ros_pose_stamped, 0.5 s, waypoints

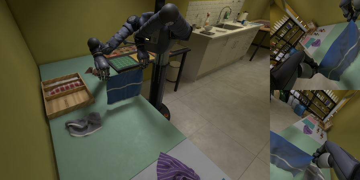R 615 2 282, 5 13 -99, 37 92 14, 0, tips 13 45 124, 20 51 126, 4 48 125, -12 47 122, -28 49 110. L 367 86 282, 5 13 -99, -62 -77 -13, 0, tips 14 -42 125, 21 -51 126, 4 -48 125, -13 -47 121, -28 -49 109. Base. Camera 1059 566 732, -63 -48 -61, -62 78 2
right_pose: {position: {x: 0.6148, y: 0.0021, z: 0.2823}, orientation: {x: 0.190, y: 0.979, z: 0.070, w: 0.010}}
right_gripper: {position: 0.0000}
right_thumb: {thumb_x: 0.0132, thumb_y: 0.0450, thumb_z: 0.1235}
right_index: {index_x: 0.0203, index_y: 0.0515, index_z: 0.1259}
right_middle: {middle_x: 0.0043, middle_y: 0.0483, middle_z: 0.1251}
right_ring: {ring_x: -0.0124, ring_y: 0.0473, ring_z: 0.1217}
right_little: {little_x: -0.0281, little_y: 0.0489, little_z: 0.1095}
left_pose: {position: {x: 0.3674, y: 0.0856, z: 0.2819}, orientation: {x: -0.941, y: 0.331, z: -0.001, w: 0.070}}
left_gripper: {position: 0.0000}
left_thumb: {thumb_x: 0.0144, thumb_y: -0.0423, thumb_z: 0.1245}
left_index: {index_x: 0.0215, index_y: -0.0511, index_z: 0.1259}
left_middle: {middle_x: 0.0040, middle_y: -0.0479, middle_z: 0.1253}
left_ring: {ring_x: -0.0130, ring_y: -0.0470, ring_z: 0.1215}
left_little: {little_x: -0.0277, little_y: -0.0493, little_z: 0.1092}
base: {forward: 0.0000, left: 0.0000, turn_left: 0.000}

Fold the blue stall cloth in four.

right_pose: {position: {x: 0.6148, y: -0.0012, z: 0.2584}, orientation: {x: 0.186, y: 0.980, z: 0.070, w: 0.010}}
right_gripper: {position: 0.0002}
right_thumb: {thumb_x: 0.0170, thumb_y: 0.0635, thumb_z: 0.1155}
right_index: {index_x: 0.0195, index_y: 0.0369, index_z: 0.1201}
right_middle: {middle_x: 0.0049, middle_y: 0.0436, middle_z: 0.1220}
right_ring: {ring_x: -0.0124, ring_y: 0.0480, ring_z: 0.1217}
right_little: {little_x: -0.0276, little_y: 0.0493, little_z: 0.1095}
left_pose: {position: {x: 0.3656, y: 0.0826, z: 0.2663}, orientation: {x: -0.938, y: 0.339, z: 0.003, w: 0.070}}
left_gripper: {position: 0.0003}
left_thumb: {thumb_x: 0.0186, thumb_y: -0.0693, thumb_z: 0.1120}
left_index: {index_x: 0.0192, index_y: -0.0336, index_z: 0.1180}
left_middle: {middle_x: 0.0047, middle_y: -0.0407, middle_z: 0.1212}
left_ring: {ring_x: -0.0130, ring_y: -0.0477, ring_z: 0.1215}
left_little: {little_x: -0.0275, little_y: -0.0496, little_z: 0.1091}
base: {forward: -0.0002, left: 0.0000, turn_left: 0.000}
